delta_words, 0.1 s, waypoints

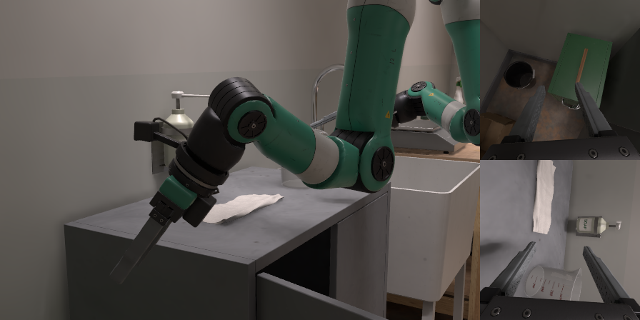R 193 187 1287, -89 43 18, -38 -89 24, 80. L -142 250 674, -58 80 12, 19 0 98, 50. Base. Camera 325, 0 17 99, 100 1 0

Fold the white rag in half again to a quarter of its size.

R away 2 tipaway 0 L down 1 away 2 tipaway 0 B504445472
